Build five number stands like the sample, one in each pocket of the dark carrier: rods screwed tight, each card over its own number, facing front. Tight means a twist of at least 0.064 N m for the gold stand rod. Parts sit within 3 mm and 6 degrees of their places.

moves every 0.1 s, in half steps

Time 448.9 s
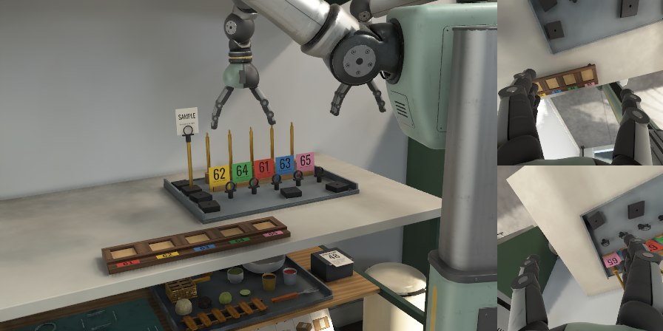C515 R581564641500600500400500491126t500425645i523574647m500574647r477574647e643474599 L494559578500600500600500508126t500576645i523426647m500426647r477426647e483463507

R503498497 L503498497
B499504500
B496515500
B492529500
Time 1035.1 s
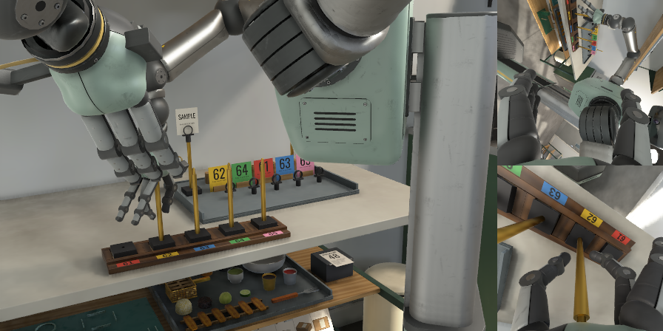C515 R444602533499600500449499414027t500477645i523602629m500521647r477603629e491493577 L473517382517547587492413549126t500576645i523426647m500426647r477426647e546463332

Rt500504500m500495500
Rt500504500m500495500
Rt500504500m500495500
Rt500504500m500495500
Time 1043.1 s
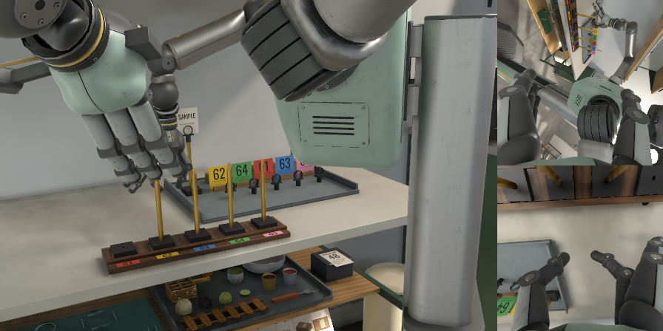C515 R447597566499600501410499457032t500474645i523600631m500524647r477603629e508494590 L473517382517547587492413549126t500576645i523426647m500426647r477426647e547465332

R550504579
R549502577
R553502575
R553500575
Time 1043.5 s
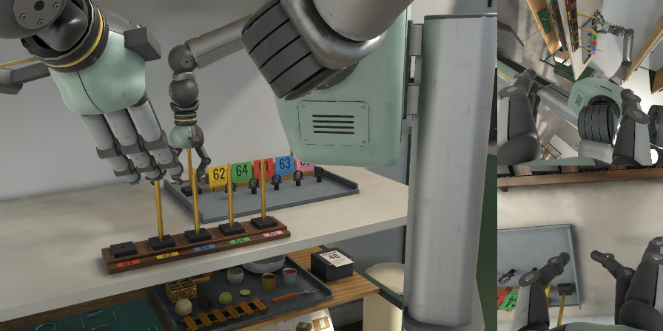C515 R458597582499600500410499457032t500474645i523601630m500524647r477603629e522494596 L473517382517547587491413549126t500576645i523426647m500426647r477426647e546464332

R554500577500502500500e559500520
R552500578
R548502575
R550504574
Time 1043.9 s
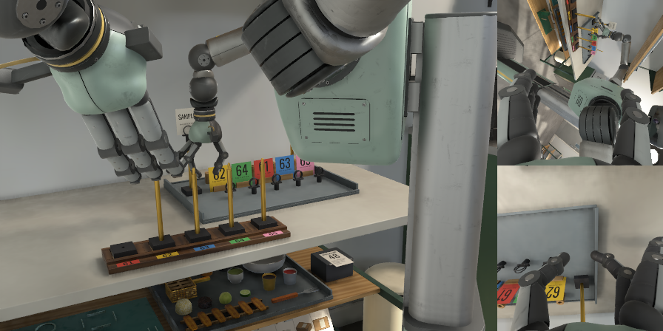C515 R469598599499600500409499458032t500474645i523601630m500524647r477603629e535495600 L473517383517547587492413549126t500576645i523426647m500426647r477426647e546463332

R549502577
R549502577
R547502573
R545502568
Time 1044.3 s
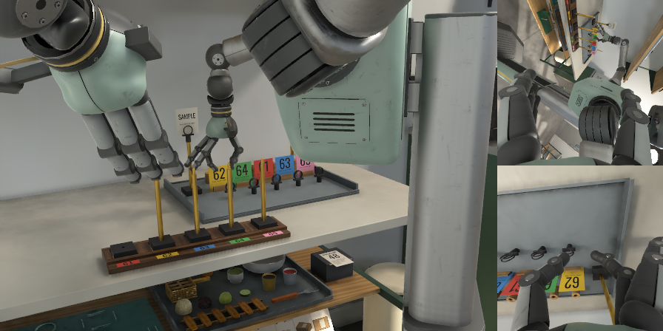C515 R479599615499600500409499458032t500474645i523601630m500524647r477603629e545498602 L473517383517547587492413549126t500576645i523426647m500426647r477426647e546463332

R538502557
R534502546
R526500534
R516498521
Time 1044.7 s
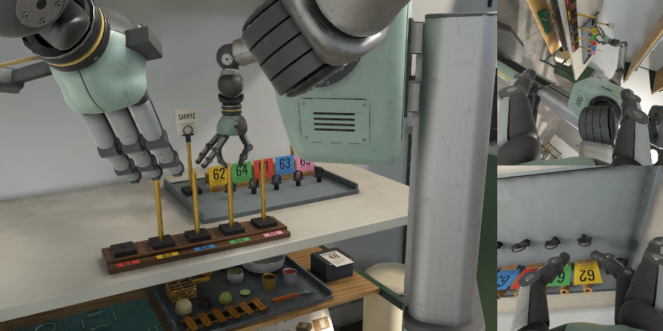C515 R485599625499600500409499458032t500474645i523601630m500524647r477603629e549499602 L473517383517547587492413549126t500576645i523426647m500426647r477426647e546463332

R509498511500502500500
R506498504
R505498502
hold
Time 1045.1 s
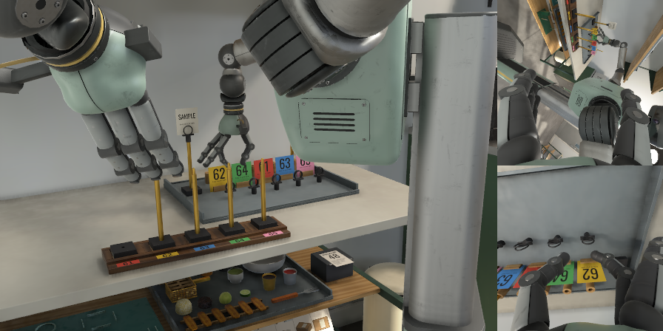C515 R486599626499600500409499458032t500474645i523601630m500524647r477603629e550499602 L473517383517547587492413549126t500576645i523426647m500426647r477426647e546463332

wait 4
R500498496
hold
hold
hold
Rt500498501i500501499m500502501r500498502
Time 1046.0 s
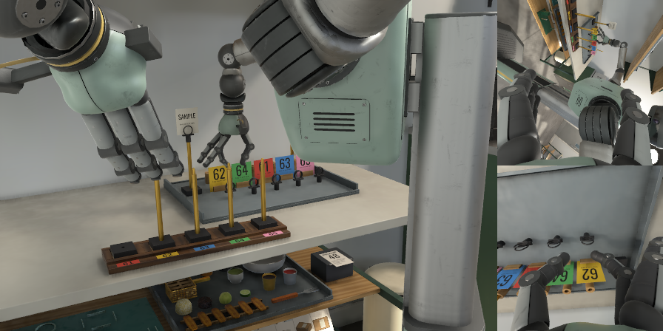C515 R486599626499600500409499458032t500474645i523601630m500524647r477603629e550499602 L473517383517547587492413549126t500576645i523426647m500426647r477426647e546463332

Rt500486504i500494504m500514503r500492506
Rt500472505i500485511m500529504r500482513
Rt500459501i500478513m500542500r500476515
Rt500463497i500484508m500532497r500479512
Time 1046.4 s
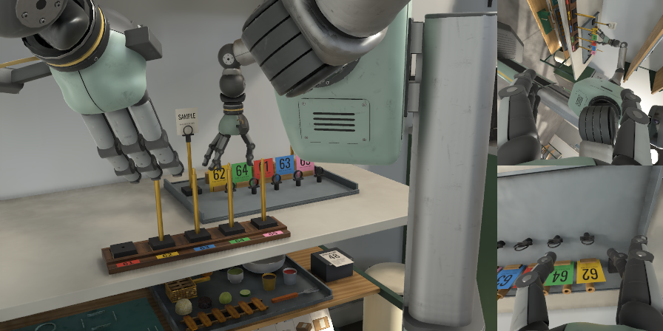C515 R486599626499600500409499458097t500445650i523581645m500559651r477583642e550499602 L473517383517547587492413549126t500576645i523426647m500426647r477426647e546463332

Ri500493503m500522496
Rt500485496m500511497
Ri500498500
hold
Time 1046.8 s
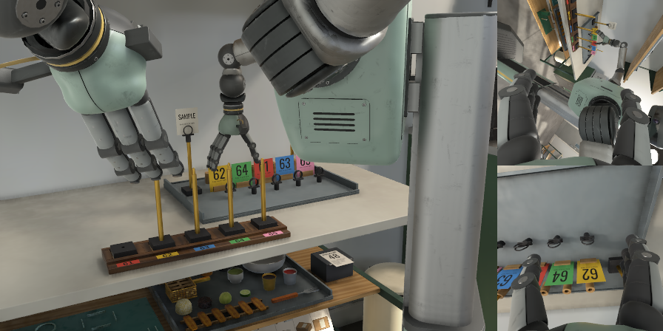C515 R486599626499600500409499458126t500425646i523575647m500574647r477575647e550499602 L473517383517547587492413549126t500576645i523426647m500426647r477426647e546463332

B499498500
B496491500
B491480500
B486470500
